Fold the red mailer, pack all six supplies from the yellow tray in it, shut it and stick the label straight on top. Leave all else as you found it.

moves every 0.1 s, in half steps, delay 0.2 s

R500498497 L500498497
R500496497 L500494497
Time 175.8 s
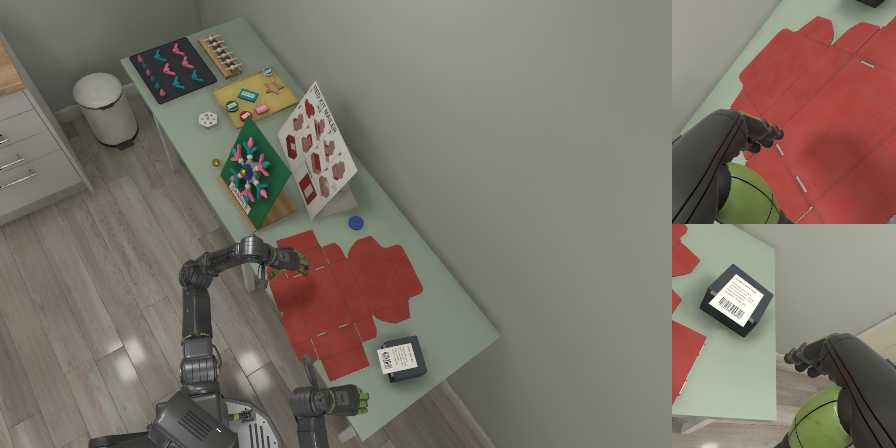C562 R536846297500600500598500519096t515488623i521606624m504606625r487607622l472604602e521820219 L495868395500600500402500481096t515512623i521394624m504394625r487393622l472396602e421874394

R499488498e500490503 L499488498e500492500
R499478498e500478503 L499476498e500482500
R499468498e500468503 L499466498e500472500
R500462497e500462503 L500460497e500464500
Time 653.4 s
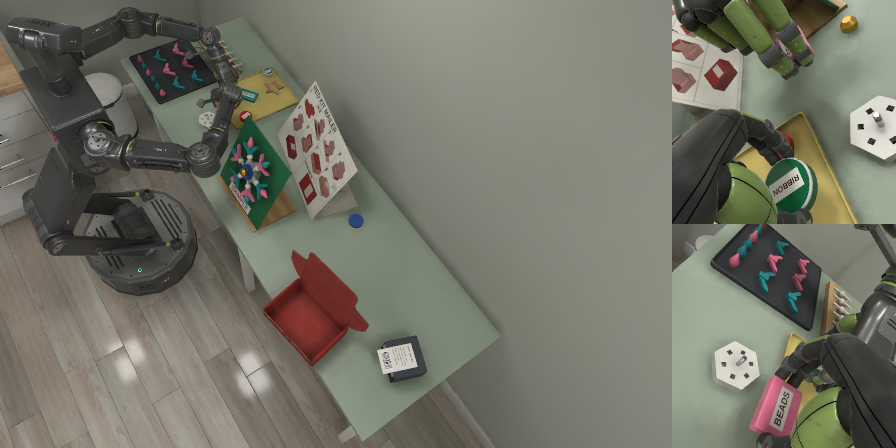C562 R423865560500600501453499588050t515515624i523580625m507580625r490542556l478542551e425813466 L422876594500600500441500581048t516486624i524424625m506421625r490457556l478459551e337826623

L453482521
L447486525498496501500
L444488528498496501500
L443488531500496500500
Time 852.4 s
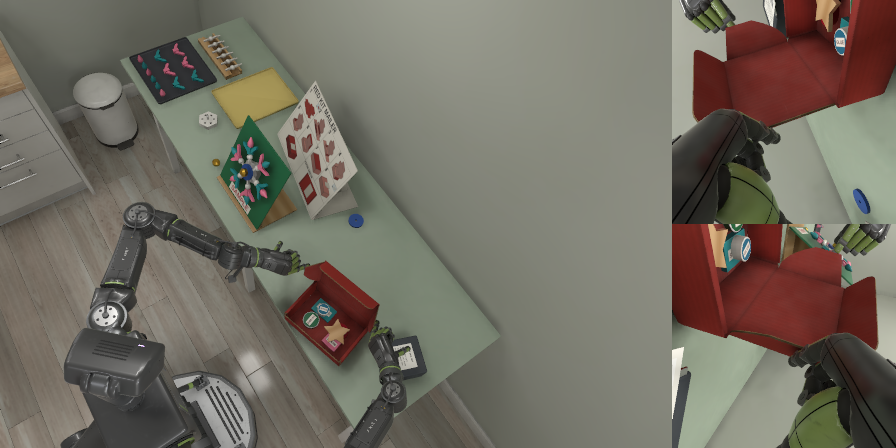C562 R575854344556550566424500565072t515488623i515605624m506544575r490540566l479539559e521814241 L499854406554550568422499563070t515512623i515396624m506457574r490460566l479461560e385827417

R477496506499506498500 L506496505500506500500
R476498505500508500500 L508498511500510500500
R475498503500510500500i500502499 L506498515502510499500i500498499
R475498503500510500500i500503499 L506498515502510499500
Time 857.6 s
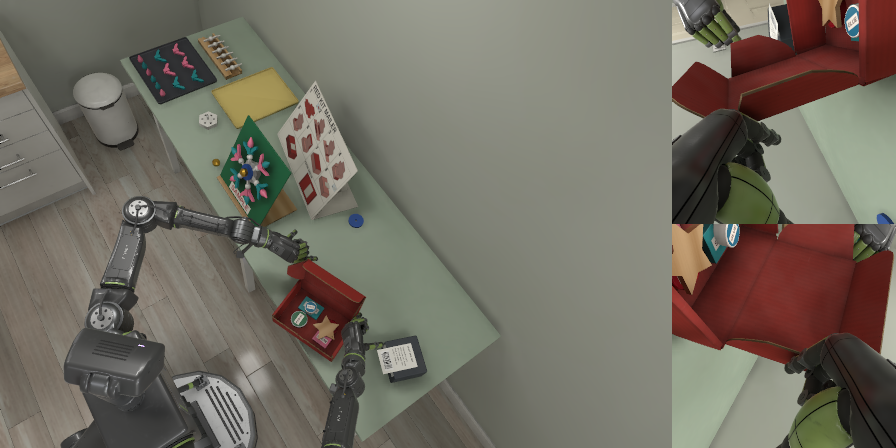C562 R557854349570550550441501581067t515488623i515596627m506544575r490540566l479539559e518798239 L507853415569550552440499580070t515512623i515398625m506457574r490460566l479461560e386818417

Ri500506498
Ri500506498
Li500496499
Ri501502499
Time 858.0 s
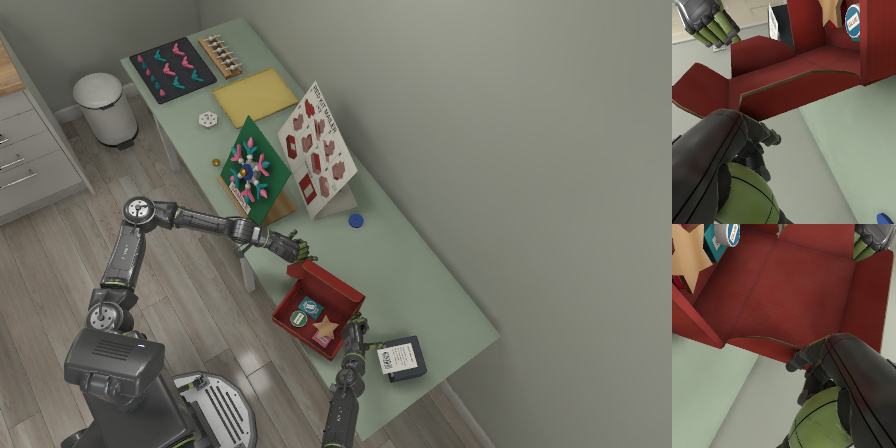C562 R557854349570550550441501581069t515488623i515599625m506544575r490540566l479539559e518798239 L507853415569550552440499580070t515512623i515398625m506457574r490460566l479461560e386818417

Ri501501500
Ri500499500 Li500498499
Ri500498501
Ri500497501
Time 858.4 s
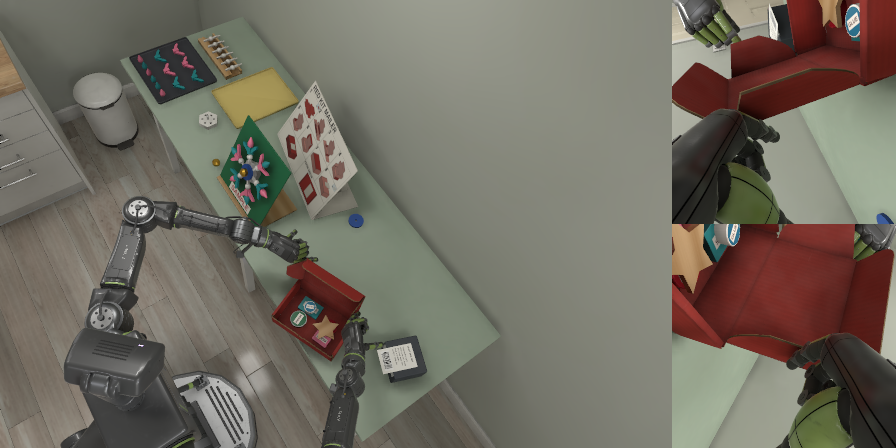C562 R557854349570550550441501581070t515488623i516601625m506544575r490540566l479539559e518798239 L507853415569550552440499580071t515512623i515394624m506457574r490460566l479461560e386818417

Ri500498501
Ri500498500
Ri500499500
hold
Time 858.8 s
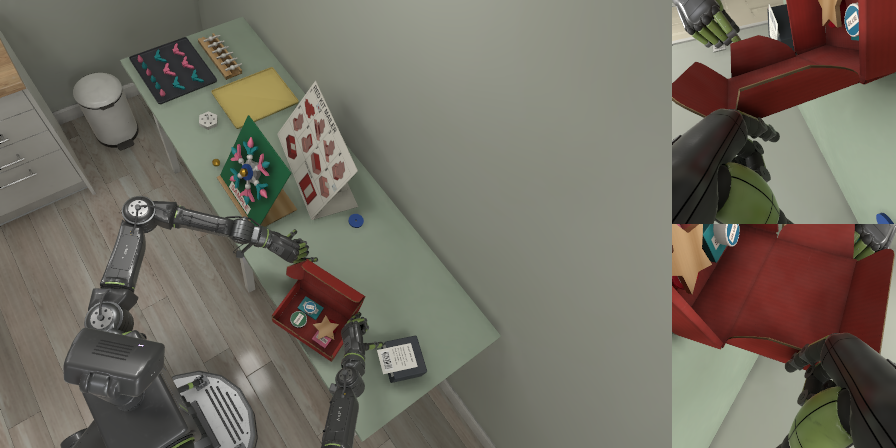C562 R557854349570550550441501581068t515488623i516597626m506544575r490540566l479539559e518798239 L507854415569550552440499580072t515512623i515394623m506457574r490460566l479461560e386818417

Li499499500
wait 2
Li500501501
Ri500499500
hold
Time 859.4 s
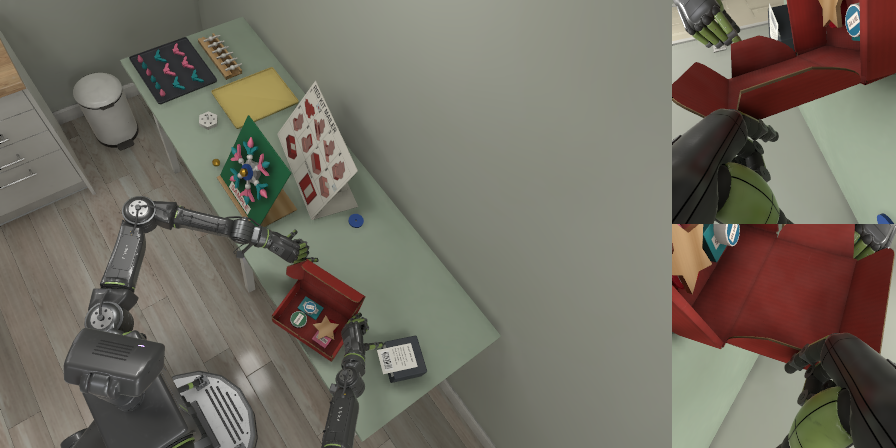C562 R557854349570550550441501581067t515488623i516596626m506544575r490540566l479539559e518798239 L508853415569550552440499580072t515512623i515393623m506457574r490460566l479461560e386818417

hold
hold
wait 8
Ri500500501
hold
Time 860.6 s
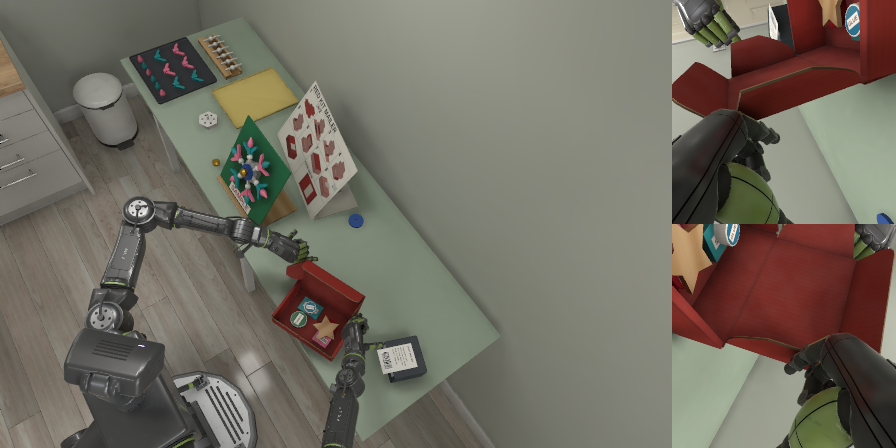C562 R557854349570550550441501581067t515488623i516595626m506544575r490540566l479539559e518798239 L507853415569550552440499580071t515512623i515396624m506457574r490460566l479461560e386818417

Ri500499500
Ri500500499
Ri500503499
Ri500505499
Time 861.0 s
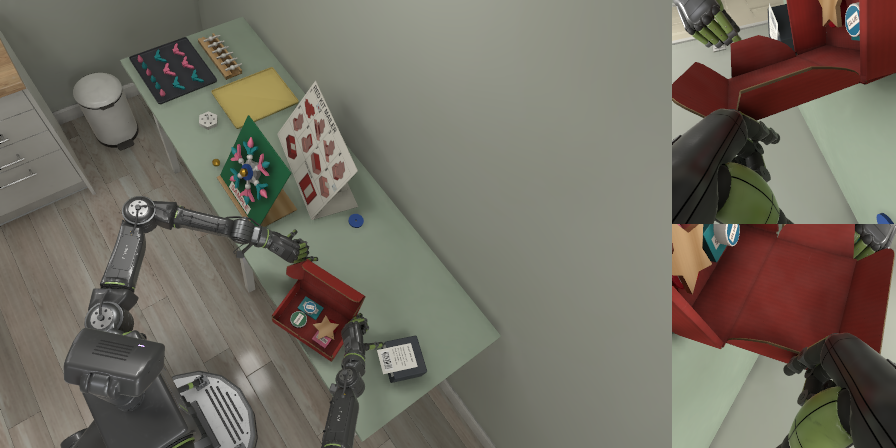C562 R557854349570550550441501581066t515488623i515593627m506544575r490540566l479539559e518798239 L507853415569550552440499580071t515512623i515396624m506457574r490460566l479461560e386818417

R502498496
R507498493
R515498487
R521498485
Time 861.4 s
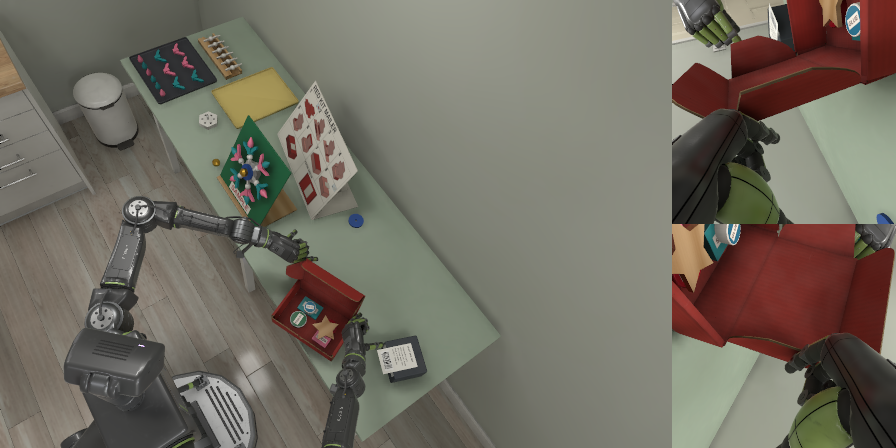C562 R558854349570550550441501581068t515488623i515597626m506544575r490540566l479539559e518799239 L507853415569550552440499580071t515512623i515396624m506457574r490460566l479461560e386818417

R526496484
R525496487i500506499 L500496497
R527498486i500508498 L497496502
R527498486 L492496506
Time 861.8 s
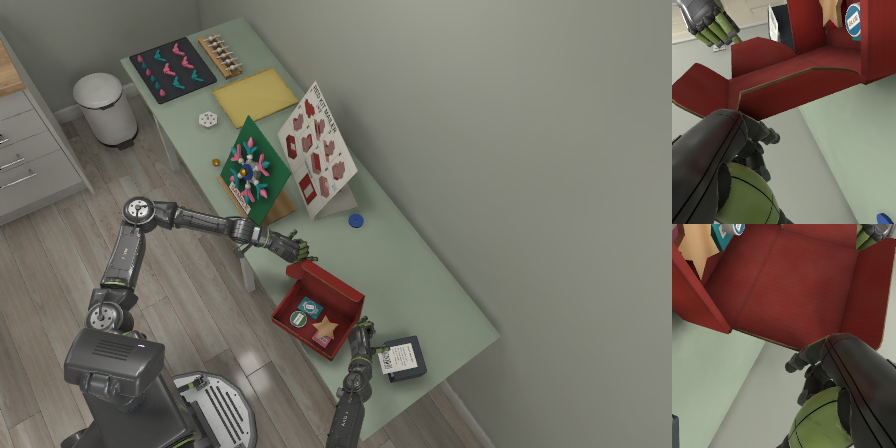C562 R563854346570550550441501581068t515488623i515598626m506544575r490540566l479539559e518801237 L507853415569550552440499580071t515512623i515396624m506457574r490460566l479461560e386818417

R525498487500496500500 L483498514
R525496487500488500500 L475498520
R524500485500480503500 L465500523
R523500484500476503500 L454502515498500501500
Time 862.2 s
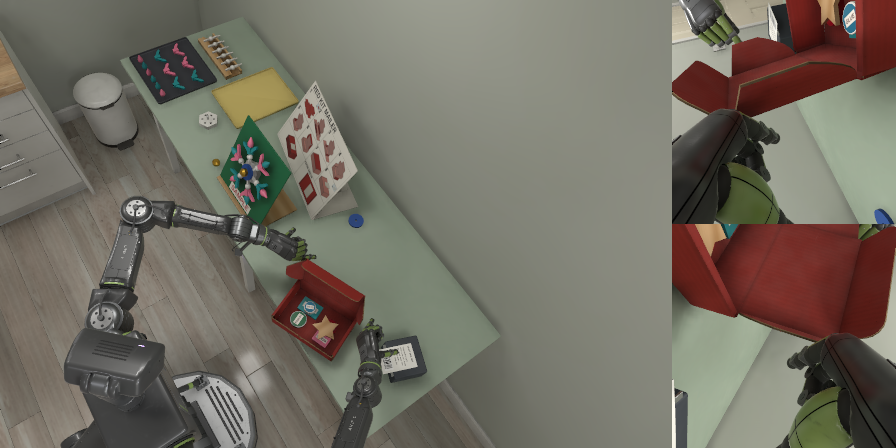C562 R569854343569550552439501580071t515488623i515603625m506544575r490540566l479539559e519804236 L505853417569550552440499580071t515512623i515396624m506457574r490460566l479461560e385818417

R520500483498472501500 L441502507497498502500
R518500484498470501500 L432502501497496502500
R518500487498472501500 L433502491496494505500
R519500489498472501500 L437504476493492507500
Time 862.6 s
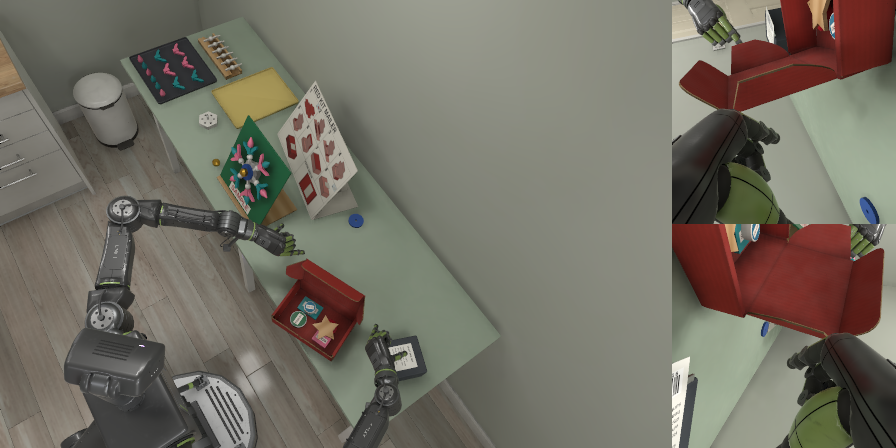C562 R574855341557552564425501566071t515488623i515603625m506544575r490540566l479539559e520811236 L495854420568552552439500579071t515512623i515396624m506457574r490460566l479461560e375819417

R517500493500474503500 L444504456490490510500e458494493
R514500492501480502500 L450504437488488511500e471494494
R508498494500488500500 L461506425486488512500
R503498493500494500500 L471510425486488512500
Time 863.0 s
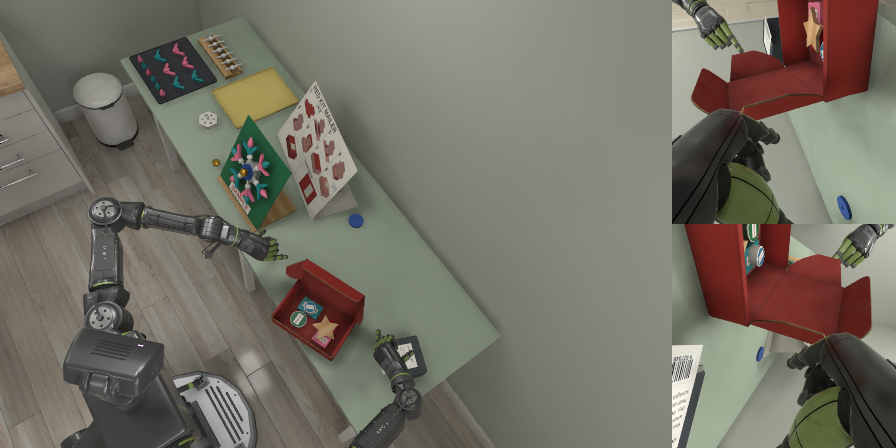C562 R577855339543553574414500550071t515488623i515603625m506544575r490540566l479539559e522816245 L481855414561558553434501575071t515512623i515396624m506457574r490460566l479461560e363819416

L489510422486488512500
L505518413486488512500
L518520408488488511500
L527522410488488511500
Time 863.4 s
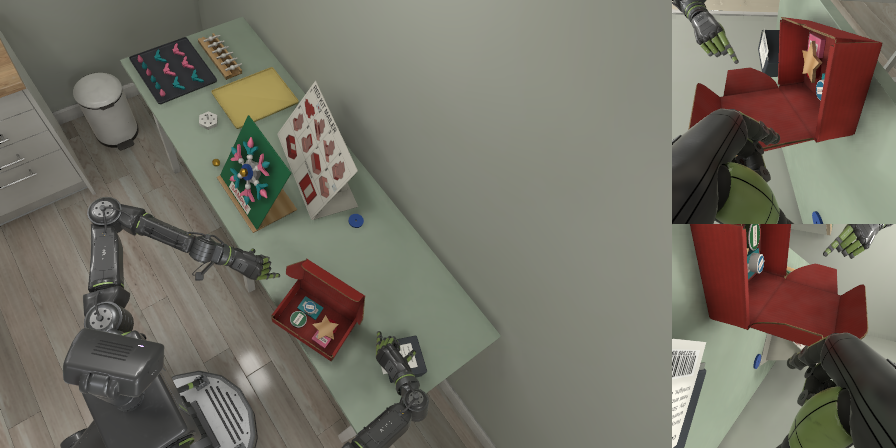C562 R578855338539553575411499546071t515488623i515603625m506544575r490540566l479539559e522818250 L476858397551569552427502569071t515512623i515396624m506457574r490460566l479461560e363819416

L528522411488488511500e603500503
L525522411490490510500
L525518414493492507500
L527518417493494505500
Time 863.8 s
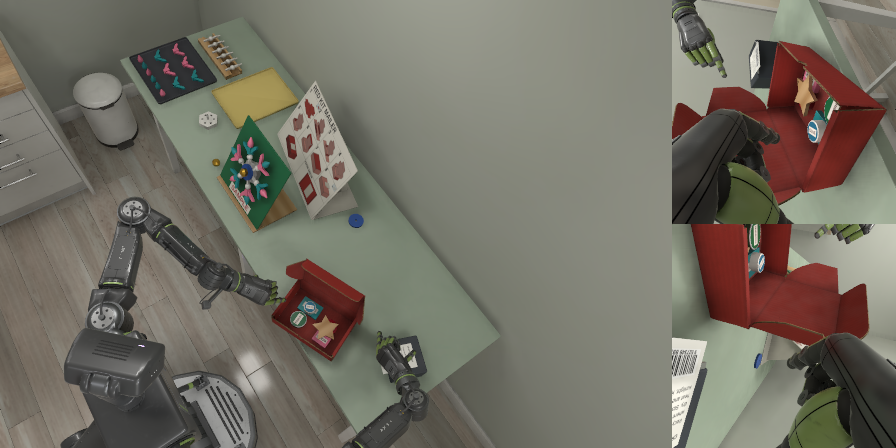C562 R578855339539553575412499547071t515488623i515603625m506544575r490540566l479539559e522818250 L482864378540577550421501562071t515512623i515396624m506457574r490460566l479461560e382820418

L526518420495496503500
L523520422495496503500
L522522431495496503500e582514466
L524526441497496502500e570516467
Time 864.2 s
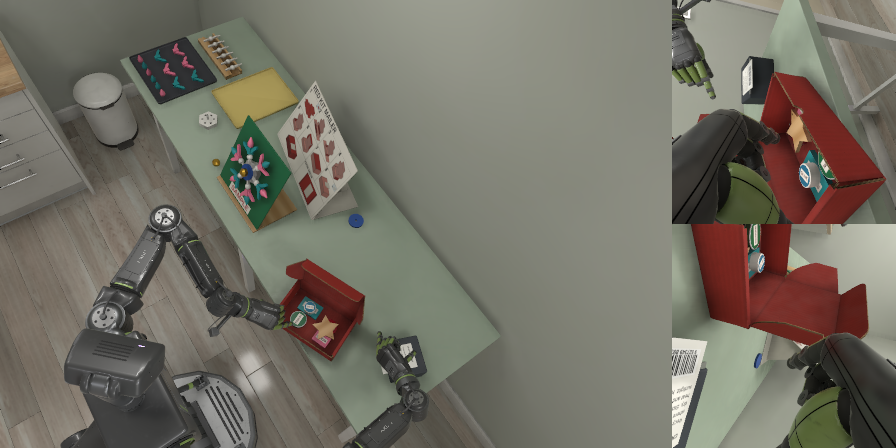C562 R578855338539553575412499547071t515488623i515603625m506544575r490540566l479539559e522818250 L488869360535580548419500558071t515512623i515396624m506457574r490460566l479461560e404823414

L524530458e552520473
L523534477
L522536489
L519532496
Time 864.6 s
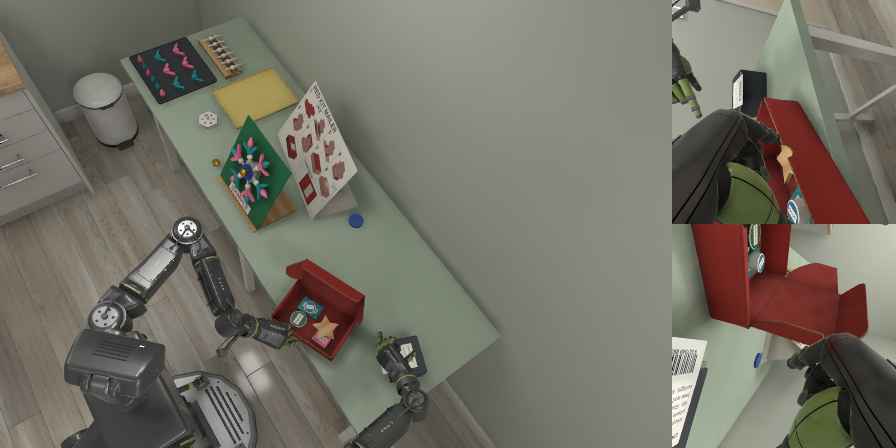C562 R578855338539553575412499547071t515488623i515603625m506544575r490540566l479539559e522818250 L493875349532582548417500556071t515512623i515396624m506457574r490460566l479461560e420826407

L513528501
L507520503
L502510503
hold
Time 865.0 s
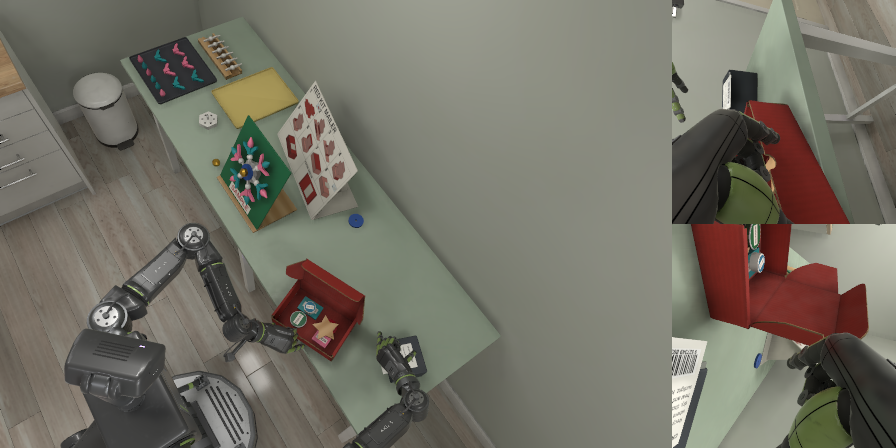C562 R578855338539553575412499547071t515488623i515603625m506544575r490540566l479539559e522818250 L498882348532582548417500556071t515512623i515396624m506457574r490460566l479461560e423832405

hold
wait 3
R494496502
L496496501
hold
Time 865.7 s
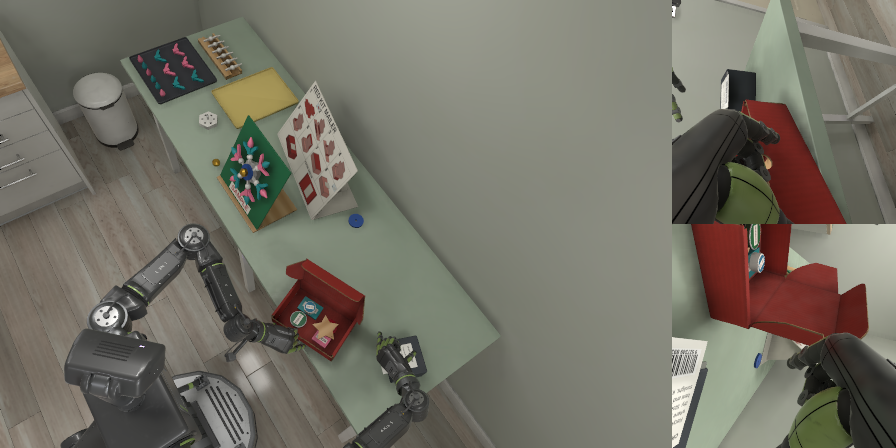C562 R578855338539553575412499547071t515488623i515603625m506544575r490540566l479539559e522818250 L498883349533582547418500557071t515512623i515396624m506457574r490460566l479461560e423833405

L497498502498500501500
hold
L498498501500500500500
hold
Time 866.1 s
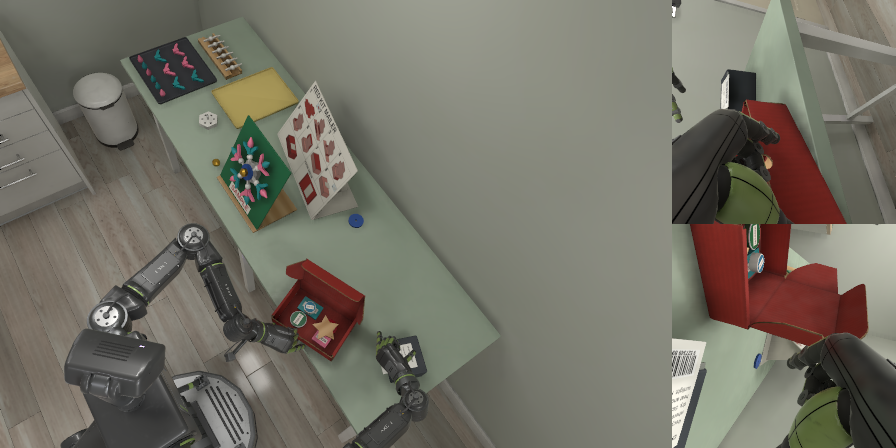C562 R578855338539553575412499547071t515488623i515603625m506544575r490540566l479539559e522818249 L498883349532582547418500557071t515512623i515396624m506457574r490460566l479461560e422833405

hold
R496498501
hold
hold
hold
L497498500
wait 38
L498498501
L498500504
L500500507
L501500509
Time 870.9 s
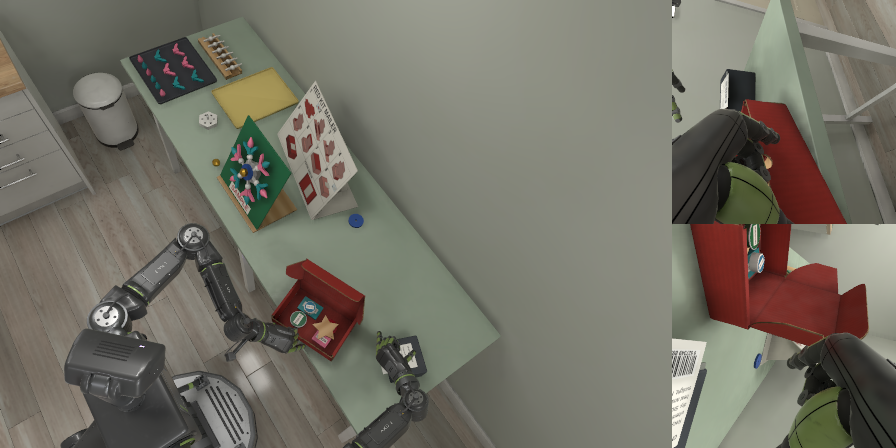C562 R578855338539553575412499547071t515488623i515603625m506544575r490540566l479539559e522818249 L498883349532582547418500557071t515512623i515396624m506457574r490460566l479461560e422832405

L501500512500504500500
L500500514500508500500
L499500520500512500500
L499498523500514500500
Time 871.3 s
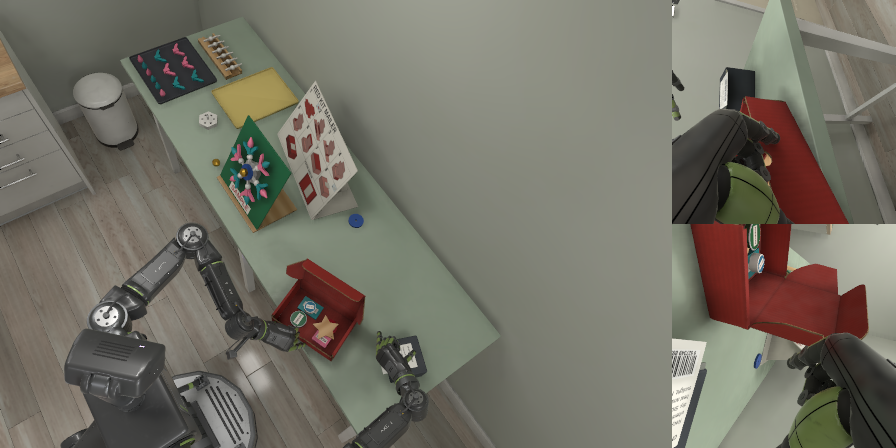C562 R578855338539553575412499547071t515488623i515603625m506544575r490540566l479539559e522818249 L499884351533582547418500557071t515512623i515396624m506457574r490460566l479461560e421832406

L499498523500516500500
L499496523499516498500
L498498521499516498500
L499498520500516500500
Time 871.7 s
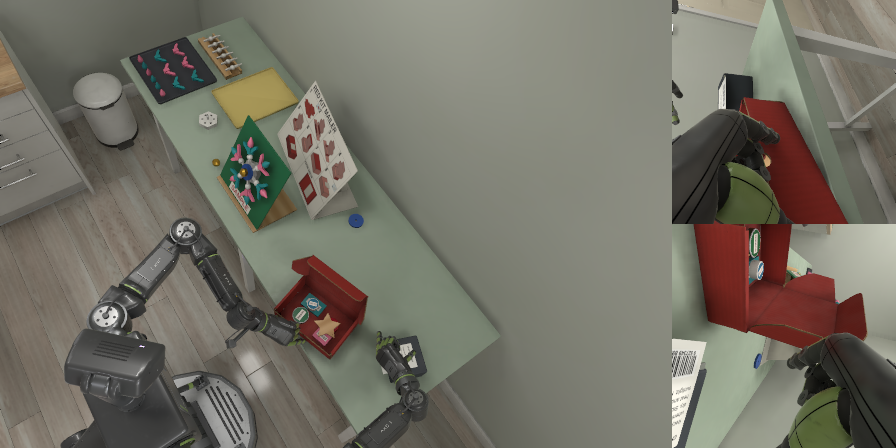C562 R578855339539553575412499547071t515488623i515603625m506544575r490540566l479539559e522818249 L499884355537582544424499565071t516512623i515396624m506457574r490460566l479461560e416831409

L499500520500516500500
L501498522500516500500
L502498520500514500500e487476506
L503498518500512500500
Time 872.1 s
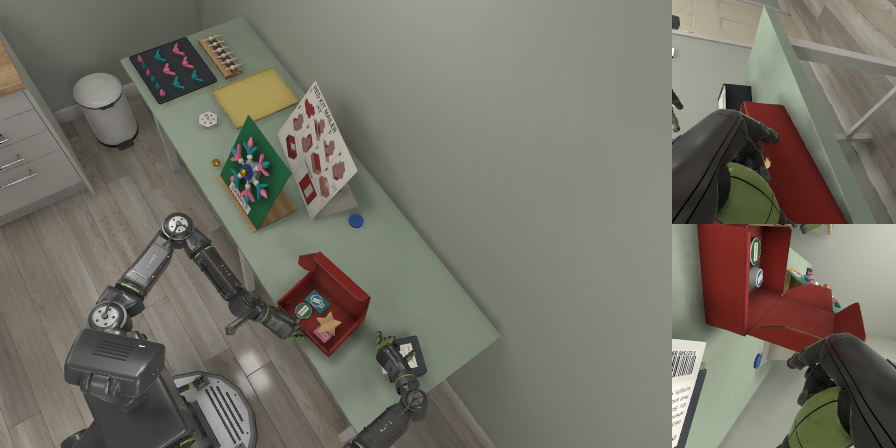C562 R578855339539553575412499547071t515488623i515603625m506544575r490540566l479539559e522818249 L500884359542582539433500574071t515512623i515396624m506457574r490460566l479461560e411828411

L500498514500510500500
L498498511499506498500
L499498506
hold
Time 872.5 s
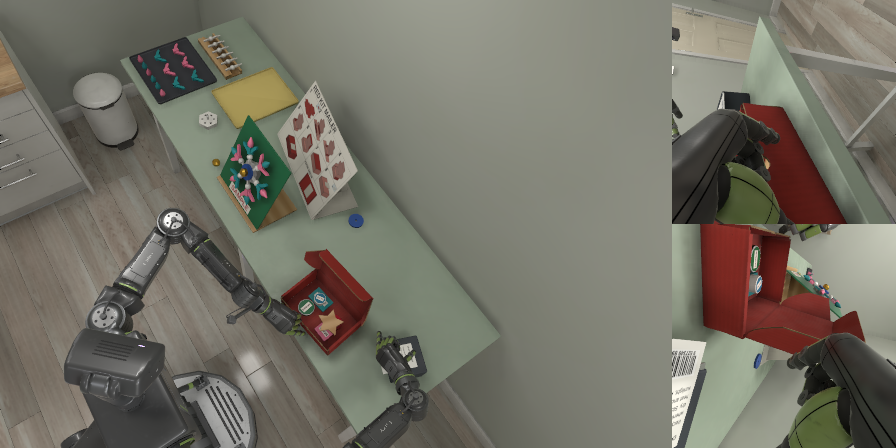C562 R578855339539553575412499547071t515488623i515603625m506544575r490540566l479539559e522818249 L500884363545582535440500580071t515512623i515396624m506457574r490460566l479461560e408824413

hold
hold
L497498500
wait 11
L492494496
L487490492
L481480494500502500500
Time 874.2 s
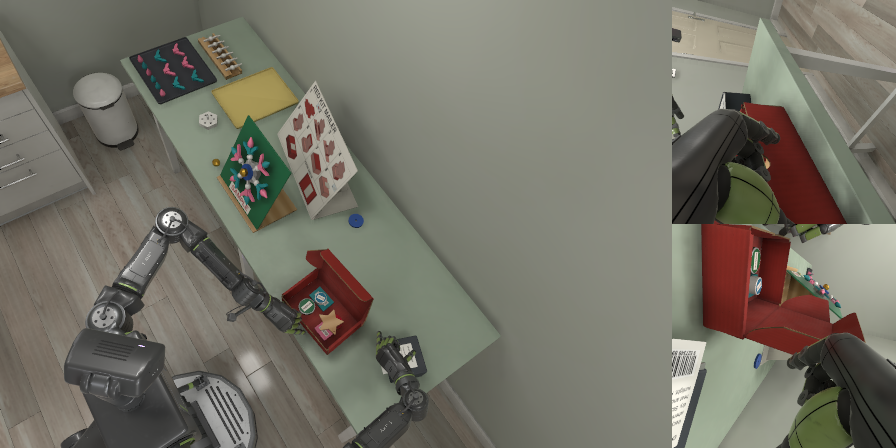C562 R578855339539553575412499547071t515488623i515603625m506544575r490540566l479539559e522818249 L501884364546582534441500580071t515512623i515396624m506457574r490460566l479461560e407824413

L477474502502504499500
L473464517502506496500
L473456534501508494500
L472452550503512493500
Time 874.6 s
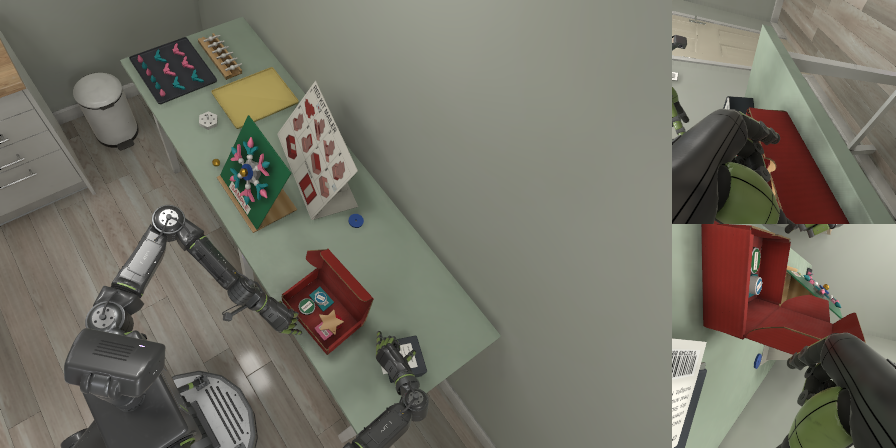C562 R578855339539553575412499547071t515488623i515603625m506544575r490540566l479539559e522818249 L497880363547582534442500581071t515512623i515396624m506457574r490460566l479461560e405822414

L474454560504516492500
L480464568503516490500
L488472573502516489500
L495478580503516490500e453530506
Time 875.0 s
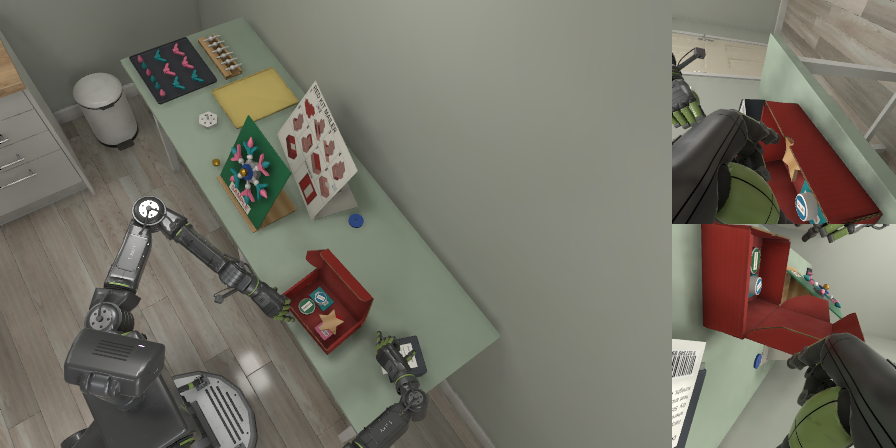C562 R578855339539553575412499547071t515488623i515603625m506544575r490540566l479539559e522818249 L492871373554578531449501586071t515512623i515396624m506457574r490460566l479461560e392813416

L499478584505518489500e456562507
L497478588504520488500
L495474589505522487500
L501474588505522487500
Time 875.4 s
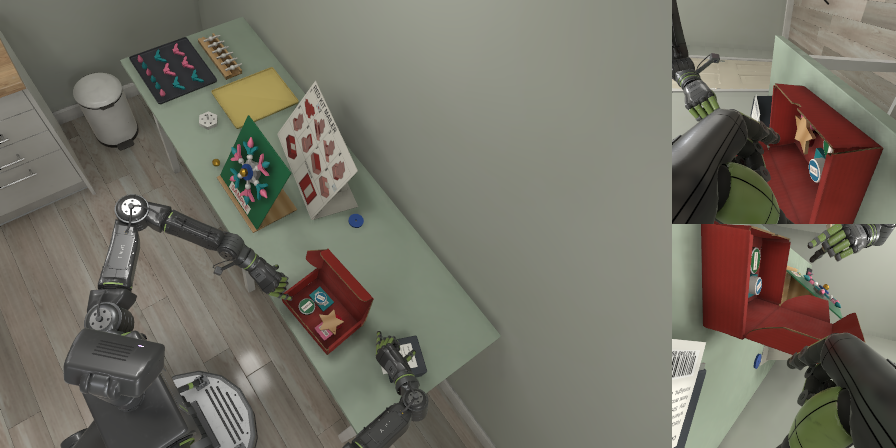C562 R578855339539553575412499547071t515488623i515603625m506544575r490540566l479539559e522818250 L491866390563573525460503592071t515512623i515396624m506457574r490460566l479461560e380818418

L510478583505520487500
L523480577505520487500
L531482574506520488500e558510498
L537484572505520489500e574506494
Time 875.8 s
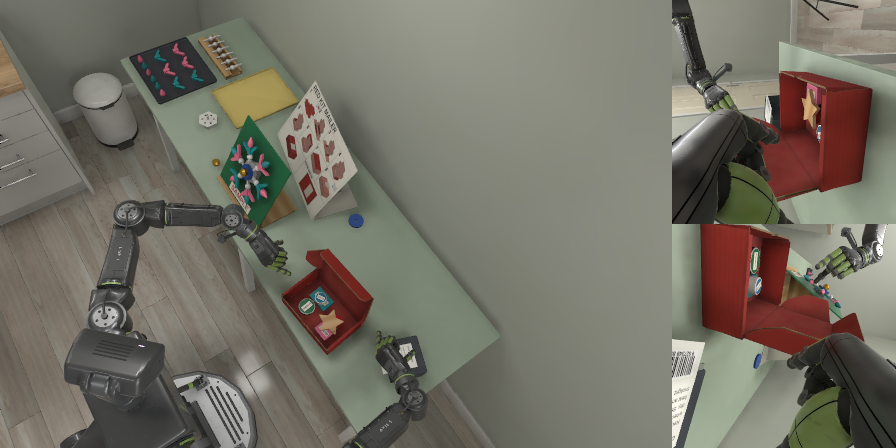C562 R578855339539553575412500547071t515488623i515603625m506544575r490540566l479539559e522818249 L492860409574566516475503597071t515512623i515396624m506457574r490460566l479461560e379826418

L541482569505518489500
L546486558505516489500
L551490545505512489500e608514470
L548492530504510492500e610506461
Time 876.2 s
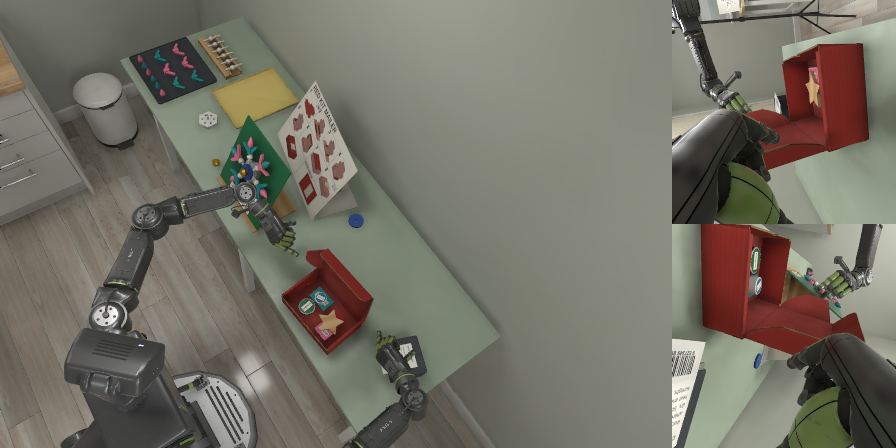C562 R578855339539553575412499547071t515488623i515603625m506544575r490540566l479539559e522818249 L500857425581559506491502600071t515512623i515396624m506457574r490460566l479461560e393828416

L536498519502506496500
L523494511503502498500
L508496504
hold
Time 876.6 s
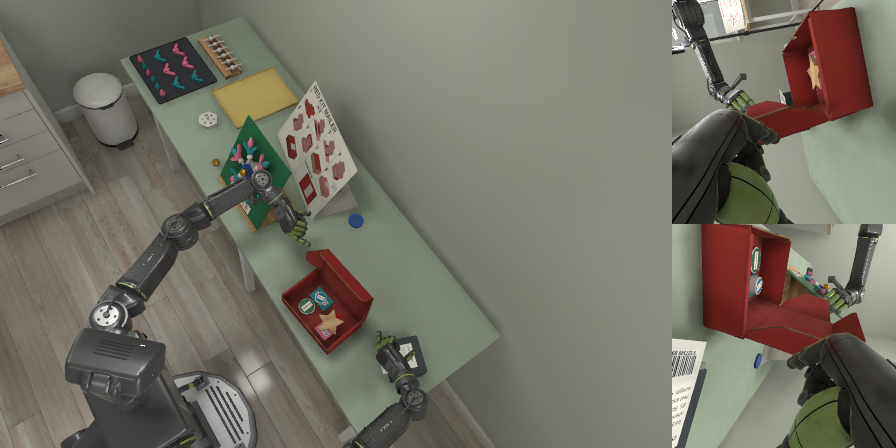C562 R578855339539553575412499547071t515488623i515603625m506544575r490540566l479539559e522818249 L510855432585553500500501600071t515512623i515396624m506457574r490460566l479461560e415829409

hold
L496498498500500500500
hold
hold
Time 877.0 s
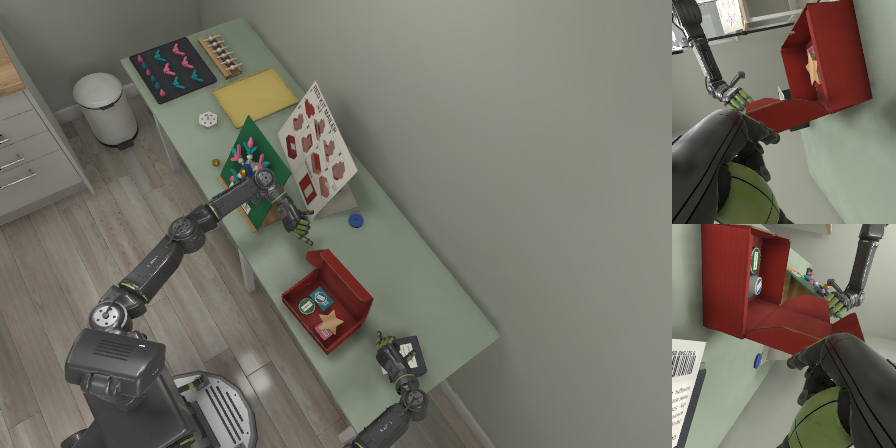C562 R578855339539553575412499547071t515488623i515603625m506544575r490540566l479539559e522818249 L512855433585553500500500600071t515512623i515396624m506457574r490460566l479461560e419828408

hold
hold
hold
hold
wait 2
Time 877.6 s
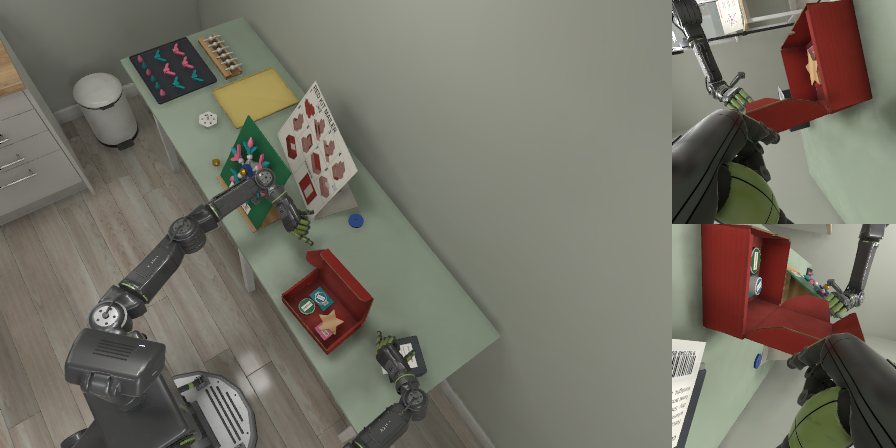C562 R578855339539553575412499547071t515488623i515603625m506544575r490540566l479539559e522818249 L512855433585553500500500600071t515512623i515396624m506457574r490460566l479461560e419828407

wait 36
R493498505500498500500 L497496492
R490498514 L499496488500498500500
R486498525500496500500 L498498484500496500500
R483496534499494498500 L497496478500496500500
R482496537499494498500 L497496475500496500500
R484494533500494500500 L498496477500496500500
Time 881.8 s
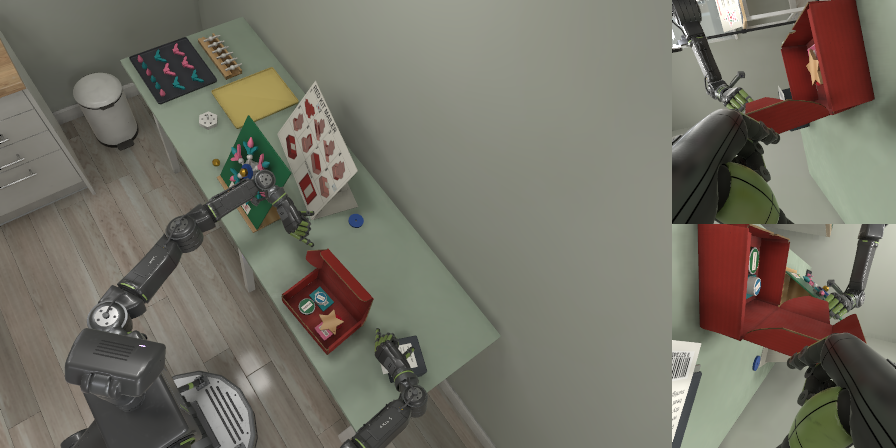C562 R577855342538553576411499545071t515488623i515603625m506544575r490540566l479539559e522818252 L512855431585553501498500600071t515512623i515396624m506457574r490460566l479461560e416829409

R484496526 L499496478
R483496522500498500500 L502496482502498499500
R486496515500498500500 L501498484
R488496511 L501498487499498498500
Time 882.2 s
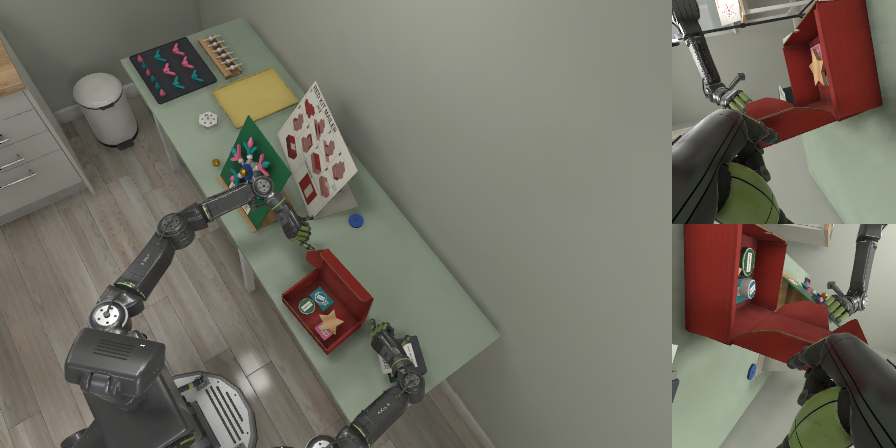C562 R573855349535553577409500541071t515488623i515603625m506544575r490540566l479539559e521819259 L512855427584554504496500600071t515512623i515396624m506457574r490460566l479461560e409831412

R489498505 L499498488499496498500
R488498501500502500500 L498498487500492500500
R490496497502504499500 L494498485500490500500
R488496496i500504499 L493498483500490500500
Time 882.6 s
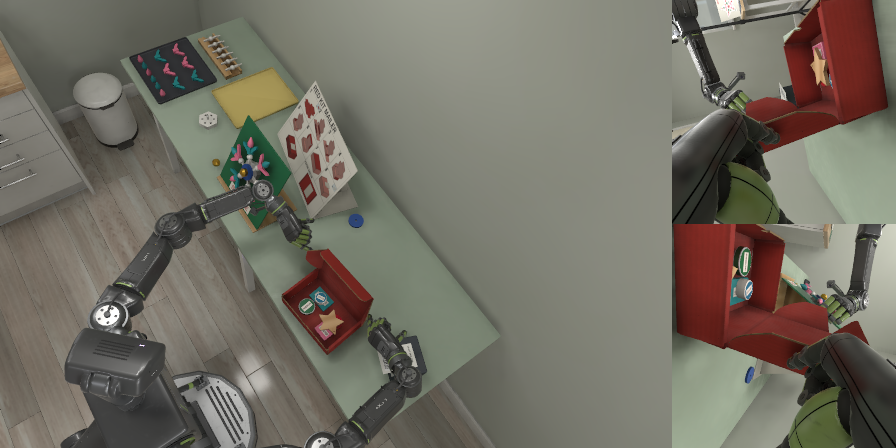C562 R571855352534553578408500540071t515488623i515603625m506544575r490540566l479539559e521819260 L513855424585553505494500600071t515512623i515396624m506457574r490460566l479461560e407832412

R486496498500504500500 L493498483500488500500i500497499
R487496499i499505498 L492496481500486500500i501496499
R487496499500506500500 L492496481500486500500
R487496499500506500500i499504498 L493496480500486500500i500496498
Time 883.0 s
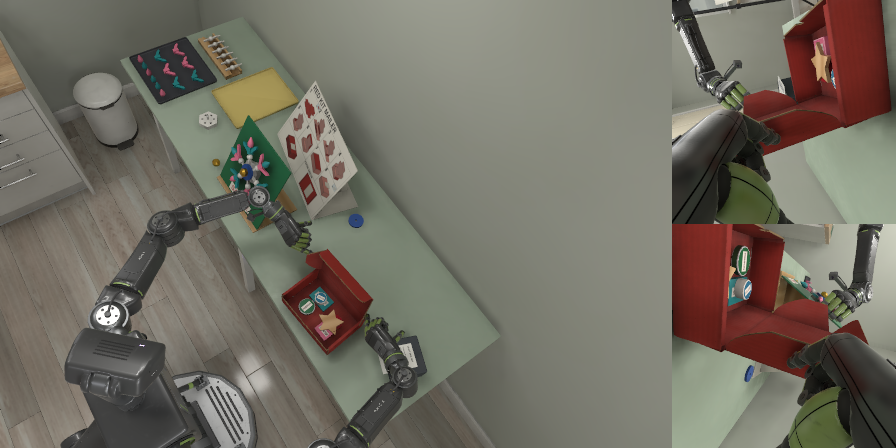C562 R569855352536553577410500543071t515488623i516603624m506544575r490540566l479539559e521817255 L512855422584553512485500599070t515512623i515397625m506457574r490460566l479461560e401833414

R487498499500506500500i499504498 L494496482500484500500i500495498
R487498499500508500500 L496496483500484500500
R487498499501508502500i500505499 L497498485500486500500e485486503
R488498501501506502500 L497498485500486500500i499493498
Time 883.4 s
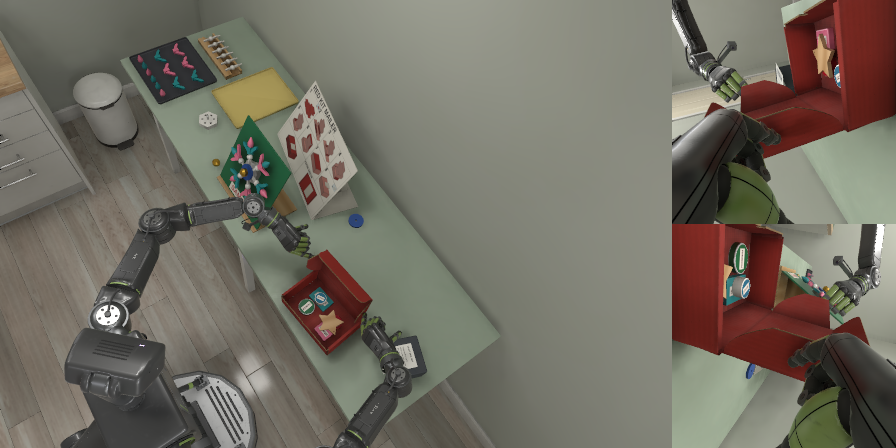C562 R567854353540553575412500547071t515488623i515604624m506544575r490540566l479539559e522816252 L511855419581554522474500597070t515512623i516397625m506457574r490460566l479461560e394832416

R491498501500506500500 L497498485500486500500
R490498500500506500500i500504498 L498498484502486499500i499493497
R490498500502506499500 L500498486500490497500i500494498
R493498500i500504498 L499496488499494498500
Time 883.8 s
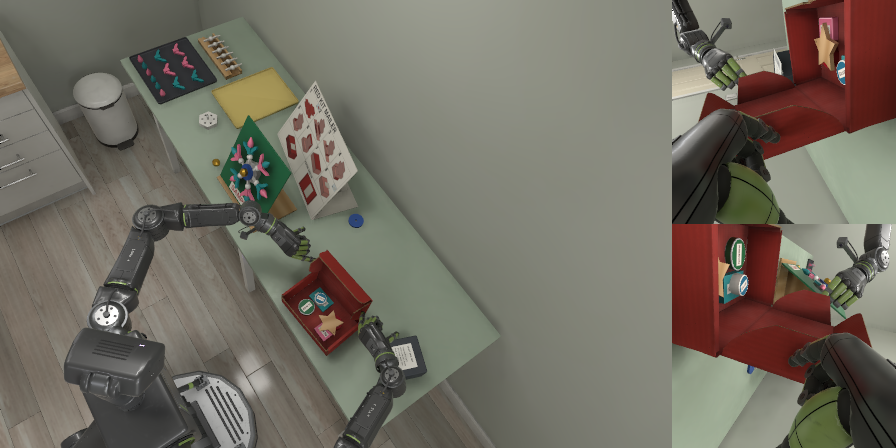C562 R566855353543553573414500552072t515488623i515606623m506544575r490540566l479539559e522814248 L510855416578554531463500593071t515512623i515395624m506457574r490460566l479461560e391829417

R496498498500502500500i500503499 L500496493500496500500
Ri500501500
R497498500i500499500
Ri500498501
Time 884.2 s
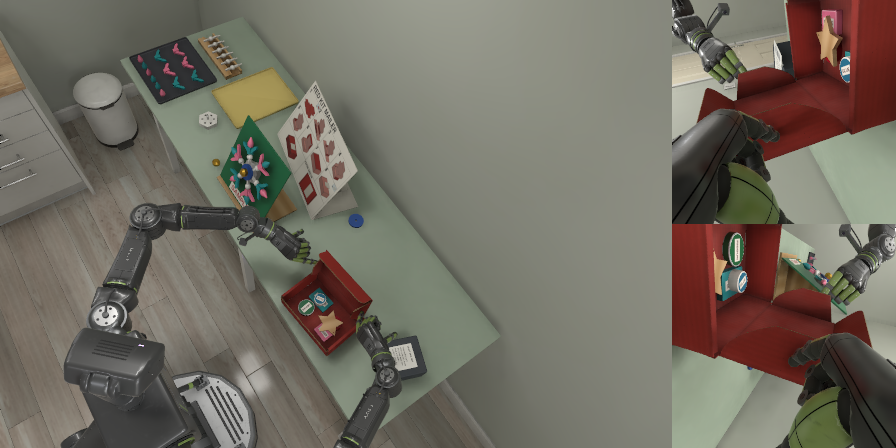C562 R565855353546553572416500554072t515488623i515605623m506544575r490540566l479539559e522814247 L510855415577553536458500591072t515512623i516394624m506457574r490460566l479461560e389827417

Ri500498501
Ri500498501
Ri501498501 Li499497498
Ri501499500
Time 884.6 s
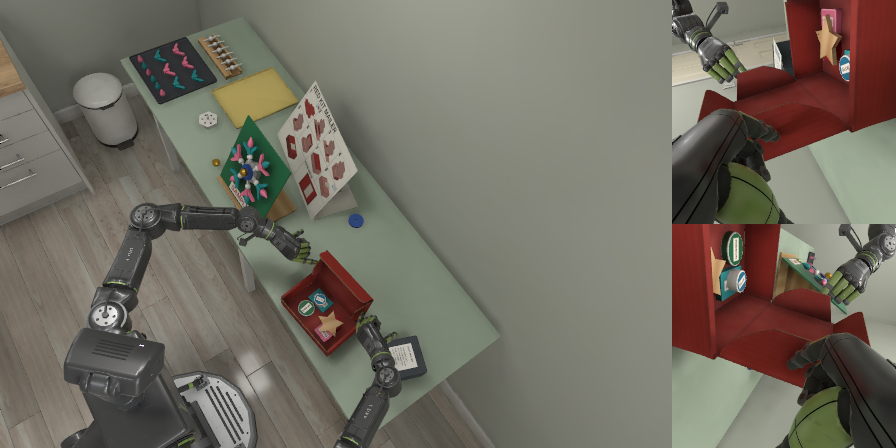C562 R565854353546553572416499554070t515488623i515601625m506544575r490540566l479539559e522814247 L510855415577553536458500591072t515512623i515393623m506457574r490460566l479461560e389827417

Ri501500500
hold
Li500497499
hold
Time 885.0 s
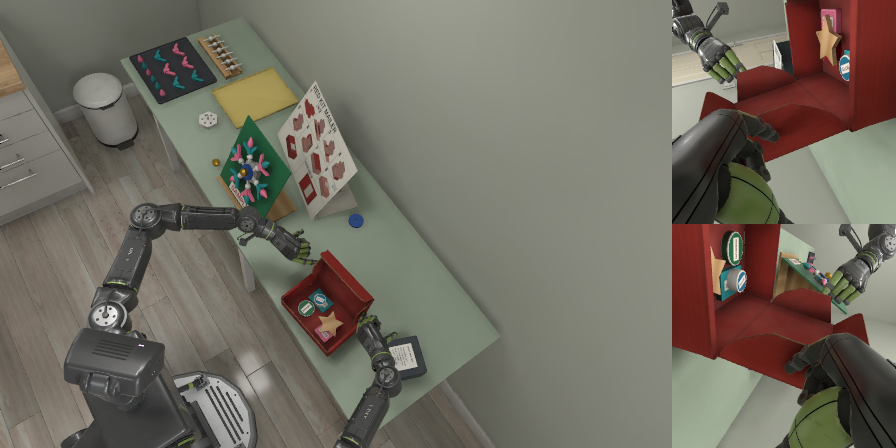C562 R565855353546553572416499554067t515488623i516596626m506544575r490540566l479539559e521814247 L510855415577553536458500591072t515512623i515394623m506457574r490460566l479461560e390827417

Li500499500
Li500501501
Li500503501
Li501504501
Ri500503499 Li501503501
Li500501501
